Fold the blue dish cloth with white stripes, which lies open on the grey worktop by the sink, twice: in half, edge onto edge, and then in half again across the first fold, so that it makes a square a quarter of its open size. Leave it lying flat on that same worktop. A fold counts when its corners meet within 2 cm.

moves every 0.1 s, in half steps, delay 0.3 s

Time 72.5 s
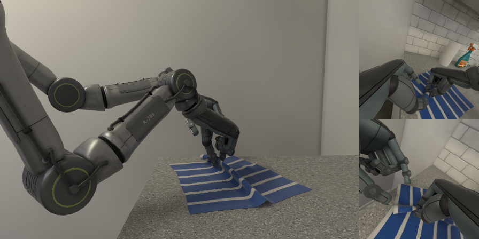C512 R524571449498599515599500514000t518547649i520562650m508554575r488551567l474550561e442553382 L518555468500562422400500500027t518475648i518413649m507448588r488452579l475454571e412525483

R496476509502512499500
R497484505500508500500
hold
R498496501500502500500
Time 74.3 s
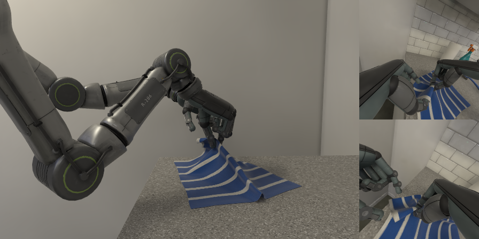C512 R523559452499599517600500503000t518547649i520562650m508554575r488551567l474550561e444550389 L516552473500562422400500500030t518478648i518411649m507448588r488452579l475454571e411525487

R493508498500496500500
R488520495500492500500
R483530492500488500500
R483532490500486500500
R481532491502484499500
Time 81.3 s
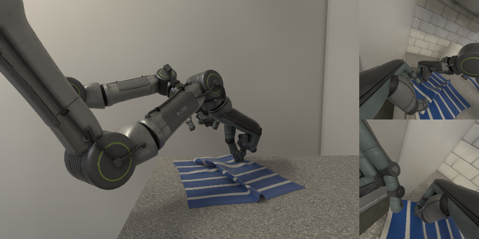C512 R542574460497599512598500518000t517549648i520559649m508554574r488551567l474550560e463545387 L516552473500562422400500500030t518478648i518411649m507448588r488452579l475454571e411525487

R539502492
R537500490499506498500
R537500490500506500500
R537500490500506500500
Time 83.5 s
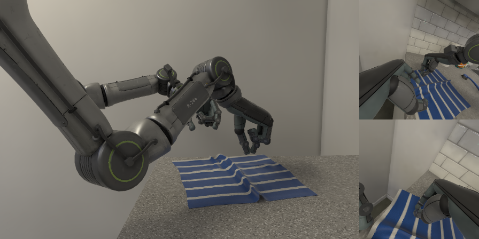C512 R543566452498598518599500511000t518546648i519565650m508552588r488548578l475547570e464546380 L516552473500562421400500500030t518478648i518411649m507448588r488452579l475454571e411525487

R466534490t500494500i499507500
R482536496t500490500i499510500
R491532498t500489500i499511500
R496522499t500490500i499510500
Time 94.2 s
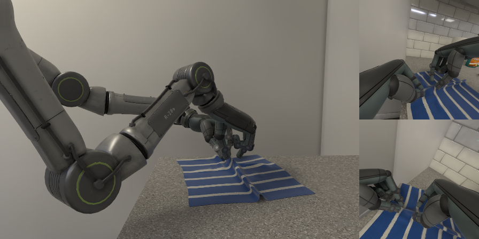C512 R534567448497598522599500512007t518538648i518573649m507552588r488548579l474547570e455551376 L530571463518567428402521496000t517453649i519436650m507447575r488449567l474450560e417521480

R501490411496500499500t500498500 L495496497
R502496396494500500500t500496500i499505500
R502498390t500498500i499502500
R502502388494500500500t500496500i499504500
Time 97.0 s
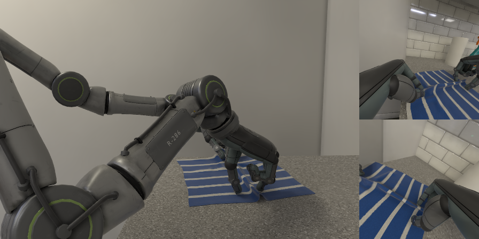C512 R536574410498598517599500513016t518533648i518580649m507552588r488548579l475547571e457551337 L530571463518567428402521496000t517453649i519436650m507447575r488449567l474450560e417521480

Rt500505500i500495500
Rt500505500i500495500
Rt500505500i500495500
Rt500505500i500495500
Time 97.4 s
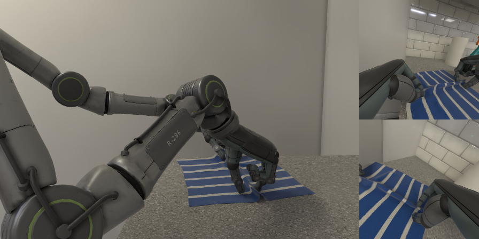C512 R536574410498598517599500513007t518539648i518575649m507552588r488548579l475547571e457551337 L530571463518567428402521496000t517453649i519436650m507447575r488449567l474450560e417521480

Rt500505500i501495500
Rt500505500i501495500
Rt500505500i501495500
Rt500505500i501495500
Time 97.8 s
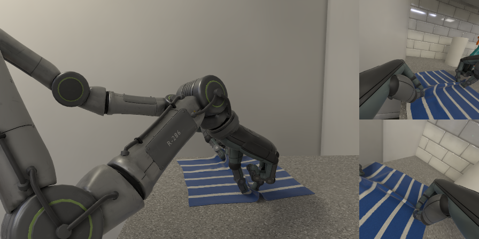C512 R536574410498598517599500513000t518545648i519568650m507552588r488548579l475547571e457551337 L530571463518567428402521496000t517453649i519436650m507447575r488449567l474450560e417521480

Rt500506499i501494499
Rt500507499i501493498
Rt500505499i500496499
Rt501513496i502487496m500500498r500500498l500500499
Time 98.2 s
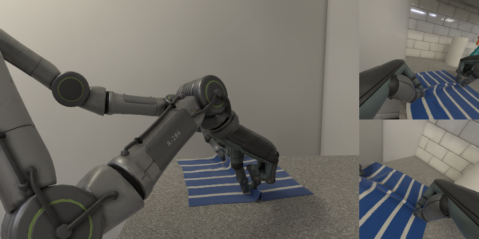C512 R536573410498598517599500513000t518548649i520565650m507552588r488548579l475547571e457551337 L530571463518567428402521496000t517453649i519436650m507447575r488449567l474450560e417521480

Rt502522491i504477491m500500496r500500496l500500497
Rt503528488i505472488l501500497
Rm500500496r500500496l501501497
Rm500500496r500500497l501501497
Rt508524490i503473488m500500496r500500497l501501497
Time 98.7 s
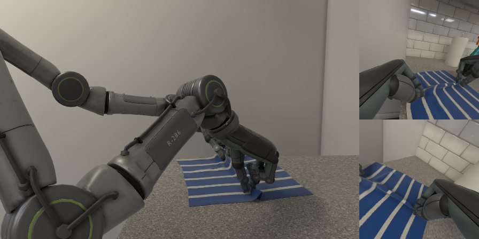C512 R536574410498598517599500513000t517552648i527562650m507552585r488548576l475547568e457551337 L530571463518567428402521496000t517453649i519436650m507447575r488449567l474450560e417521480

Rm500500496r500500497l500500497
Rm500500496r500501497l500500497
Rm500500497r500501497
Rm501500497r499501497l500501498
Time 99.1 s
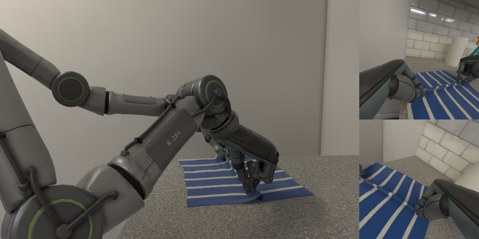C512 R536573410498598517599500513000t512552647i520564650m507552580r489548572l475548565e457551337 L530571463518567428402521496000t517453649i519436650m507447575r488449567l474450560e417521480

Rm500501497l500501498
Rm500501498r499501498
Rr500502499l500501499
Rr500502499
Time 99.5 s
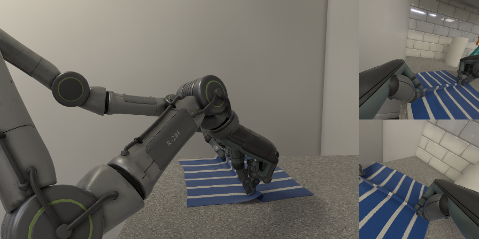C512 R536573410498598517599500513000t512552647i521564650m508553576r488549568l474549562e457551337 L530571463518567428402521496000t517453649i519436650m507447575r488449567l474450560e417521480

Rr500502499
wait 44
R498486499499502498500 L496486499498500501500
R499472498499502496500 L498476499497500503500
R499460496500500494500 L499468496495500503500
R501456496500500492500 L501466496495500503500
R501456496500500492500 L501464496495502503500
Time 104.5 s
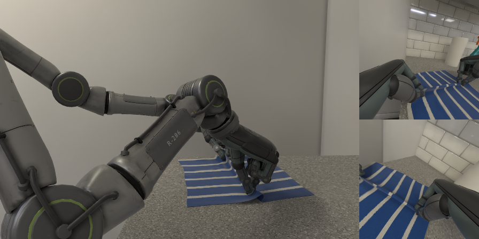C512 R536573410498598517599500512000t512552647i521564650m507553575r488551567l474550561e457551337 L530570463517567428402521496000t517453649i519436650m507447575r488449567l474450560e417521480

R501456496500500492500 L501464496495502505500
R499456496500500494500 L501466496495500505500
R499460496500500494500 L501468496495500505500
R497470497
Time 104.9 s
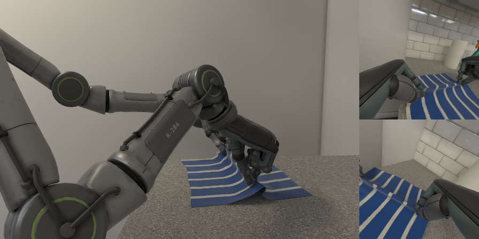C512 R537566409502598517599496512000t512552647i521563650m507553575r488551567l474550561e459551336 L531565462516565426402518495000t517453649i519436650m507447575r488449567l474450560e417520480

hold
hold
hold
L496496501
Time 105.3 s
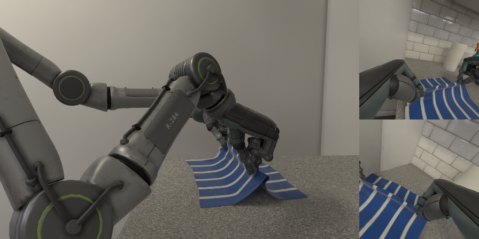C512 R537561409505598517599493512000t512552647i521563650m507553575r488551567l474550561e461550335 L531561462514564424401516495000t517453649i519436650m507447575r488449567l474450560e418520480

R498498501
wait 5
L496496499
hold
hold
hold
hold
R499474496501500496500 L499474496497500503500
R502450491501500489500 L504450493493500506500
R507428488502500485500 L510428489490502509500
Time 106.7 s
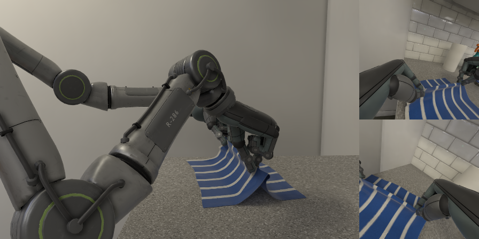C512 R537560409505598517599493512000t512552647i521563650m507553575r488551567l474550561e461550335 L531561462514564424401516495000t517453649i519436650m507447575r488449567l474450560e418520480

R507418486502500483500 L511420487488502511500
R509416485502500483500 L513416486487502514500
R509416485502500483500 L513416488487502514500
R507422488502500483500 L512420489489502513500
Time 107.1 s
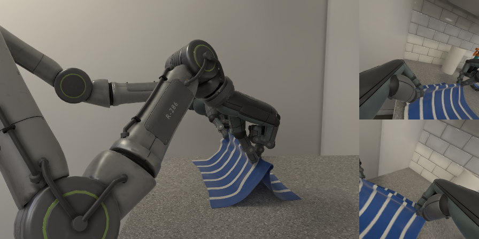C512 R539552407512598518598486512000t512552647i521563650m507553575r488551567l474550561e465548333 L533552460511561421401511495000t517453649i519436650m507447575r488449567l474450560e420517480

R505430488502500485500 L508430492490502511500
R502452493501500489500 L502452493
L499472496495500503500
hold
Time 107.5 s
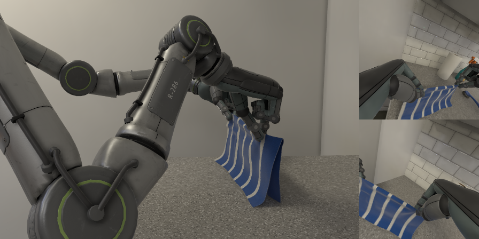C512 R541539405521596519597477512000t512552647i521563650m507553575r488551567l474550561e470544329 L535540458506556418400503495000t517453649i519436650m507447575r488449567l474450560e424512481

hold
hold
hold
hold
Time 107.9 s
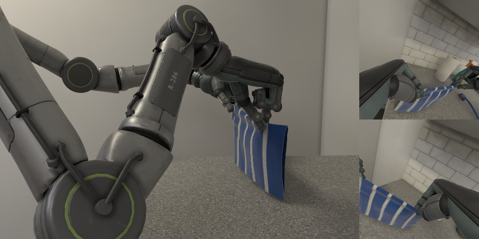C512 R541536404523595520596474512000t512552647i521563650m507553575r488551567l474550561e472543329 L536536457505555416400502495000t517453649i519436650m507447575r488449567l474450560e425511482

hold
hold
hold
hold
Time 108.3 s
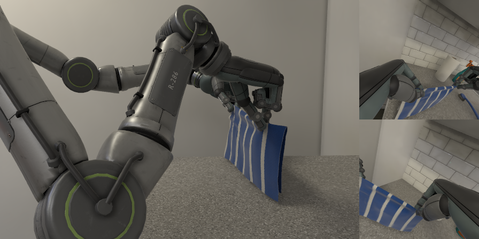C512 R541536404523595520596474512000t512552647i521563650m507553575r488551567l474550561e472543329 L536536457505554416400502495000t517453649i519436650m507447575r488449567l474450560e425511482

hold
R496496499
hold
hold
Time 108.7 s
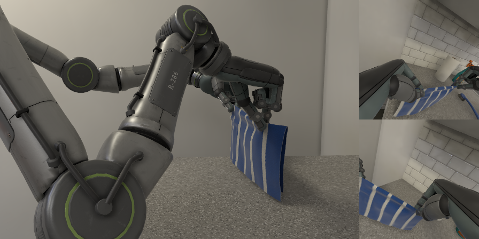C512 R541536404523595520596474512000t512552647i521563650m507553575r488551567l474550561e472543329 L536536457505554416400502495000t517453649i519436650m507447575r488449567l474450560e425511482

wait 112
R496500501 L494500500
R485512500501500496500 L483512498503504495500
R472526497501500489500 L472524497504506491500
R460538496502500485500 L462534496504510484500
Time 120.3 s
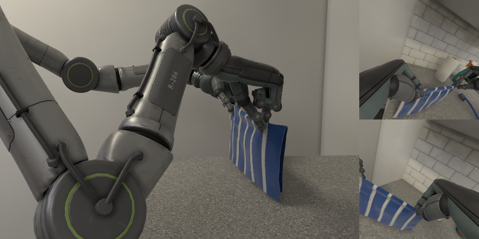C512 R541536404523595520596474512000t512552647i521563650m507553575r488551567l474550561e472543328 L536536457505554416400502495000t517453649i519436650m507447575r488449567l474450560e425511482

R451542494501500481500 L453538496504512482500
R445544496503500479500 L449540495505514480500
R445544494503500479500 L447540495505514480500
R443544494503500479500 L447542493505514480500
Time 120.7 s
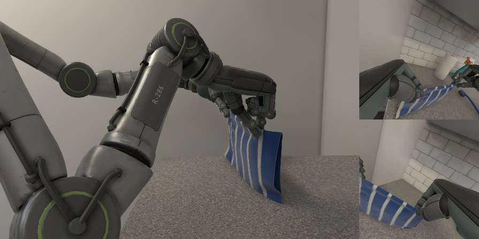C512 R537541404529594521594468512000t512552648i521563650m507553575r488551567l474550561e459549329 L531542457505556417400508500000t517453649i519436650m507447575r488449567l474450560e421516481

R445544494503500479500 L448542493505514480500
R445544494503502479500 L448540493505514480500
R448542493502502483500 L453538494505514478500
R455538495501500487500 L457536495505514478500
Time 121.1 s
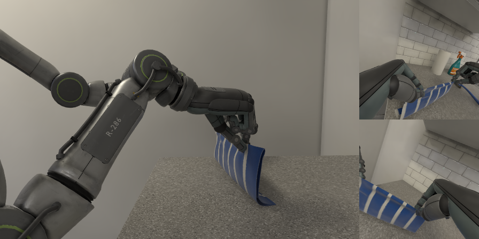C512 R529548403539589522590458512000t512552648i521563650m507553575r488551567l474550561e435556332 L524549456505558419402519508000t517453649i519436650m507447575r488449567l474450560e415523479

R462536496 L462536496505514480500
R468534496 L468532496507514480500
R470534496 L468532498507514480500
R470532497 L470530497507514480500
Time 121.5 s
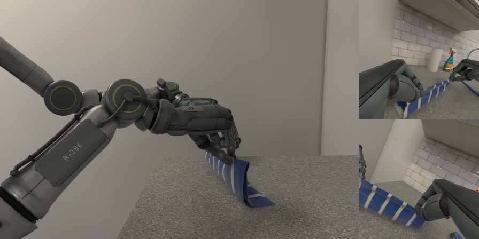C512 R522555402546586522586451511000t512552648i521562650m507553575r488551567l474550561e416558335 L517555455506560420406530516000t517453649i519436650m507447575r488449567l474450560e411528478

R470532497 L468530498505516480500
R468534498 L466532497505514480500
R466536497 L464534497505514480500
R462536496 L462534496504510484500
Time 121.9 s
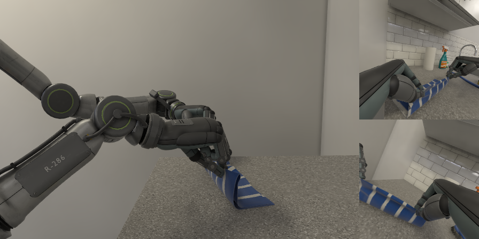C512 R517560402547586522586450511000t512552648i521562650m507553575r488551567l474550561e406558337 L513561455507562422412540524000t517453649i519436650m507447575r488449567l474450560e409529478

R459534494 L459534494
R460532496 L459532494
R462528496 L462528496
R472520497 L472520497
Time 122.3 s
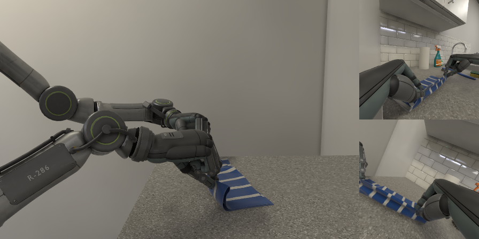C512 R512566401547586522586450511000t512552648i521562650m507553575r488551567l474550561e396556339 L507567454508564423417547530000t517453649i519436650m507447575r488449567l474450560e406532478

hold
L492502500500502500500
hold
hold
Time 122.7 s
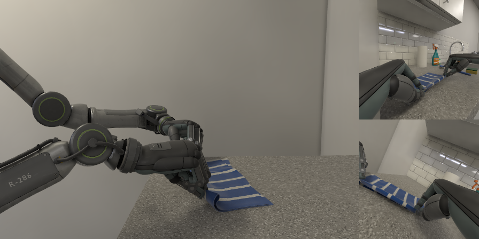C512 R507570401547586522586450511000t512552648i521562650m507553575r488551567l474550561e389555340 L502571454508564423417547531000t517453649i519436650m507447575r488449567l474450560e402535476

hold
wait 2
L498498501
hold
hold
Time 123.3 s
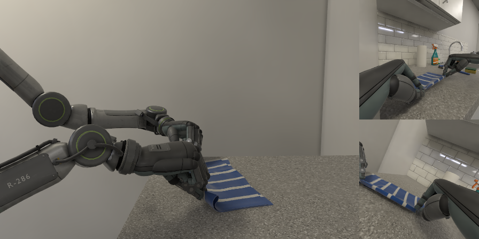C512 R507571401546586522586450511000t512552648i521562650m507553575r488551567l474550561e389555340 L502571454507564423418547531000t517453649i519436650m507447575r488449567l474450560e402535477

hold
hold
hold
L498498501
hold
hold
hold
L496498501
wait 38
Rt508523490i503476489 Lt503473489i505526489
Rt507511495i501487494m500499504r500499502l501499502 Lt502485494i502515494m500500502r500501502l501502502
Rt506493500i498505499m500499507r500497507l501499504 Lt501503498i500497499m500501505r500502507l501501504
Rt506484501i497516500m500499512r500498508l501498509 Lt501512499i499487499m500501512r500502506l500501506
Rt508483501i498516500l501498507 Lt500514500i498486499m500501510r500502508l500501505
Rt503488500m500500506r500500502 Lr500501506
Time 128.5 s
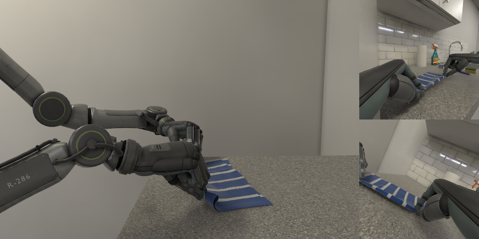C512 R507571401547586522586450511000t511550647i520562649m507553577r488550568l474549562e389555340 L502571454507564423418547531000t517453649i519436650m507447576r488450568l474452562e403535477

Rt500496500i499503500r500500502l500500502 Lt500504500i499496500m500500502r500501503l500500502
Rt499500500r500500502l500500502 Lm500500501r500500502l500500502
Ri500499500r500500502 Lt500499500i500501500
Rr500499502 Ll501500502
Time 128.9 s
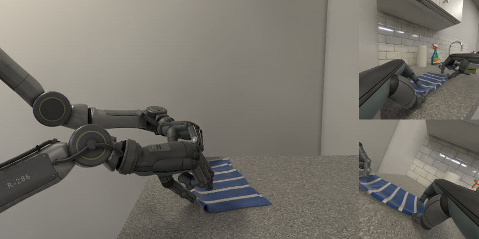C512 R507571401547586522586450511014t519533648i518578649m508552588r488549575l475547570e389555340 L502571454507564423418547531013t517466648i518422649m508448587r488452578l474453568e403535477

Ll501500501
Ll501501501
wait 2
R490496494t500499500i500501500 L481494505t500501500i500499500
R484494486t500498500i500502500 L465492509t500502500i500498500
R480492478 L450492513
R479488476t500498500i500502500 L446488516t500502500i500498500
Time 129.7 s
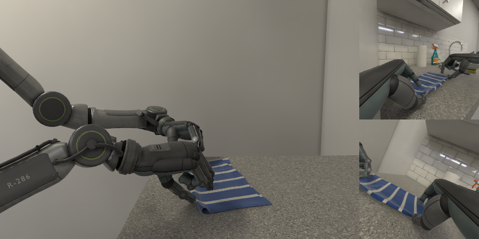C512 R507571401547586522586450511013t518534648i518577649m508552589r488548578l475547571e388555340 L502571454507564423418547531012t518466648i518423649m508448588r488452579l475454571e402535477

R485480473501500502500t500498500 L447482518499498504500t501502500i500498500
R493470473499500504500i499502500 L452472523496494509500t500502500
R508454469500500508500t500497500i499504500 L458456528494490516500t500503500i499496500
R520440466499500511500t500498500i499502500 L463440532492484523500t500502500i500498500
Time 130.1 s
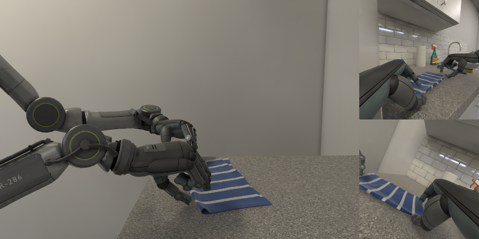C512 R505569397547586522586450511017t518532648i518579649m508552589r488548578l475547571e386553337 L495570456508564423418547531016t518468648i518421649m508448588r488452579l475454571e395541475

R527428462497500513500t500496500i500505500 L466430536493482527500t500505500i500495500
R529424461498500515500t500498500i500502500 L467428538491482529500t500502500i500498500
R526430466497500513500t500496500i500504500 L470432535492484525500t500504500i500496500
R521442472497502511500 L475444529493486520500
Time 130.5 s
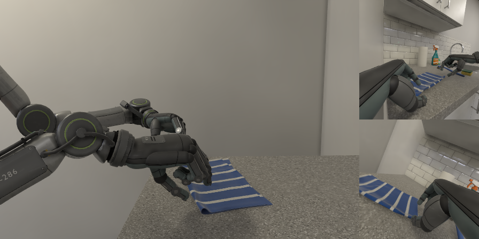C512 R506562392543588522588454511021t518529648i518582649m508552589r488548578l475547571e397554327 L489563461507562422412540525020t518471648i518418649m508448588r488452579l475454571e388545474

R514460482 L482462517495490514500
L488480509
R499490498499500502500
hold
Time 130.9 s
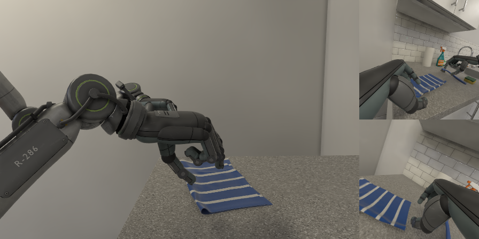C512 R510552387536591521591461512027t517525648i518586649m508552589r488548578l475547571e416553315 L485552466506560420405528514026t518475648i518414649m508448588r488452579l475454571e385546476

hold
hold
R518502520499500504500t500502500i500499500
R540504541497498511500t501506499i501495499m500500498r500500499l500500499
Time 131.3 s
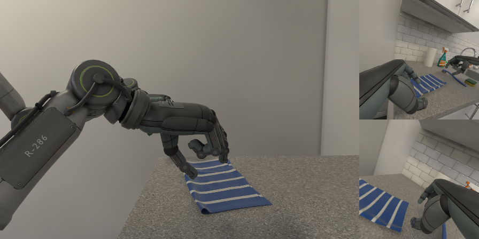C512 R511551386535591521592462512027t517525648i518587649m508552589r488548578l475547571e419553314 L484551467506560420404526513027t518475648i518413649m508448588r488452579l475454571e385546476

R567508567496498518500t500502500i500499500m500500499r500500501
R584510583493496522500t500503500i500497500
R589512594495496526500t500502501i499497501m500500501r500500501
R583512602493496527500t500505500i500495500
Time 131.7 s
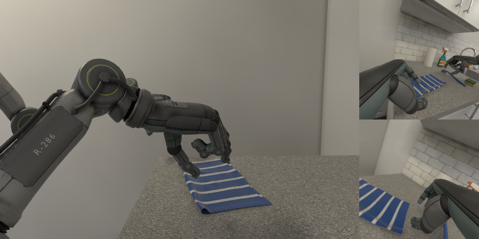C512 R514551390532593520593465512022t518528647i519584649m508552588r488548578l475547571e428554319 L484551466506560420404526513027t518475648i518413649m508448588r488452579l475454571e385546476

R557512615494498524500t500504500i500495500
R528514631493498522500t500504500i500494500
R502514642495498520500t500504500i500495500
R491516647494496518500t500505500i500494500
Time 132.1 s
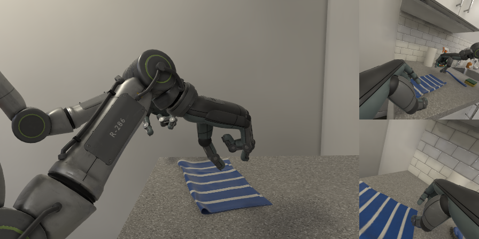C512 R528554405518597518597479515017t518532648i518581649m508552588r488548579l474547571e451554336 L484551467506560420404526513027t518475648i518413649m508448588r488452579l475454571e385546476

R487516648494496518500i501494500
R487518646494498518500t500504500i501494500
R487518646496498518500t500504500i501494500
R486520642496498518500t500504500i500494500
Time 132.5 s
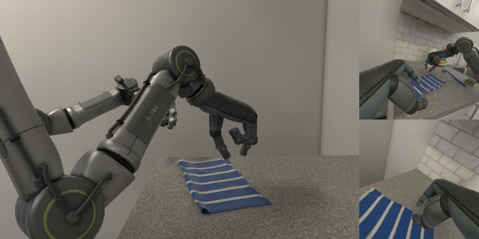C512 R530558427506599515598492517009t518537648i518574650m508552588r488548579l474547571e453554364 L484551467506560420404526513027t518475648i518413649m508448588r488452579l475454571e385546476

R486522628497498513500t499504500i500494500
R487528609497498511500t500504500i501494500
R488538582t500504500
R491546558t500505500
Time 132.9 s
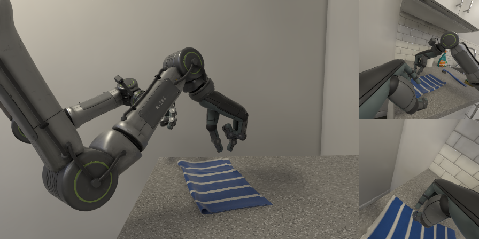C512 R528561450495599512598503518000t518542648i519566650m508552588r488548579l474547571e453549386 L484551467506560420404526513027t518475648i518413649m508448588r488452579l475454571e385546476

R493544535t500504500
R495538520502500499500t500505500
R498530509t500503499i500495499m500500499r500500499
R499524502t500504498i500494498m500500497r500500497l501500498
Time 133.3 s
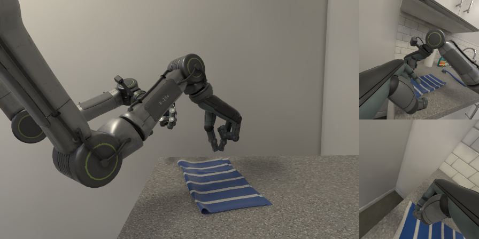C512 R526568464491599510598507519000t518546648i520562650m508552588r488548579l474547571e451546394 L484551467506560420404526513027t518475648i518413649m508448588r488452579l475454571e385546476

R498516501m500500496r500500496l501500497
R498508499m500500496
Ri501494498m500500497r500501497l500501498
Rt501508498i502490497m500500497l500501498
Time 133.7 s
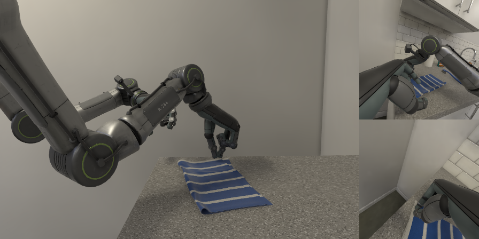C512 R526573466491599511598507519000t518547648i520561649m508552586r488548577l475547569e450547394 L484551467506560420404526513027t518475648i518413649m508448588r488452579l475454571e385546476

Rt501512496i502487495m500500496r500500497l500501497
Rr500500497
Rm500500496r500501497l500501497
Rm500500497r500501497l500501497
